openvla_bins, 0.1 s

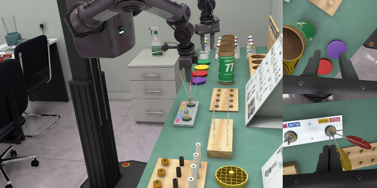R 199 -67 1298, 16 82 55, 25 -58 78, 2. L 332 -235 1540, 11 92 38, -97 18 -15, 36. Camera 618, -11 -92 -38

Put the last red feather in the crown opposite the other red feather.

128 129 130 128 128 128 1 128 128 128 128 128 128 83
